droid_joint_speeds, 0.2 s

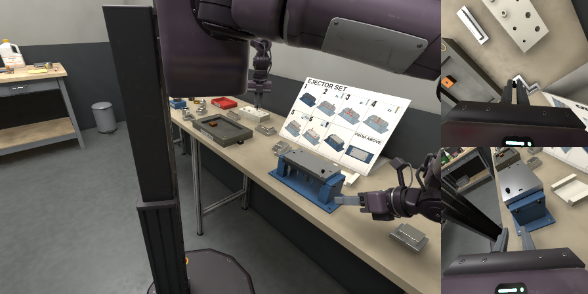R joints 78 41 -130 73 -28 58 -144, 408 -165 67, -39 72 -57, 92 28 -28, 26. L joints 82 90 -108 102 -65 -6 -4, 348 476 122, 0 0 -100, 96 -27 0, 9. Torso joints 916. Base. Camera -7 -592 510, 13 86 -49, 99 -15 1

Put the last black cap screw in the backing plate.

[0.00, 0.00, 0.00, 0.00, 0.00, 0.00, 0.00, 0.77, -0.04, -0.16, 0.09, 0.36, -0.10, -0.14, 1.17, 1.00, 0.000, 0.000, 0.000, 0.00]
